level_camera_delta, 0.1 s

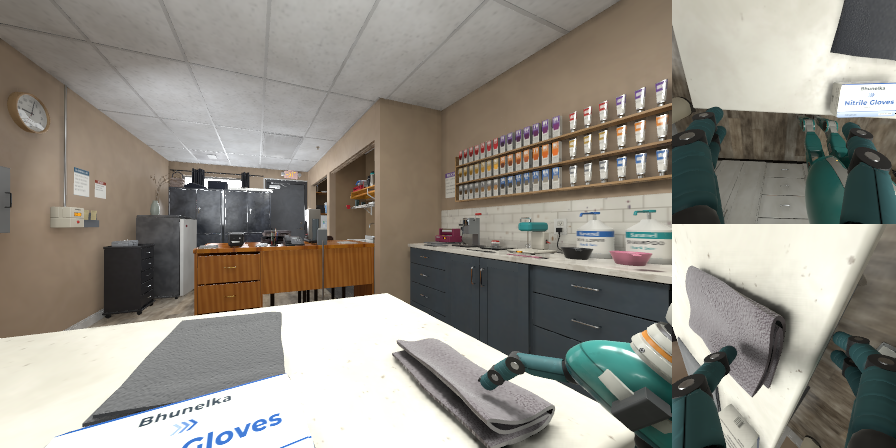R 240 246 264, -34 81 48, 50 59 -64, 106, tips 0 -62 146, 12 61 147, -12 61 147. L -425 -77 121, 0 100 0, 94 0 34, 126, tips 0 75 145, 12 -74 147, -12 -74 147. Head -20 0. Camera 1106, 0 0 100, 100 0 0

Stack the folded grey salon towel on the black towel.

R500505500500500500499t500500500m500500500 L500500500
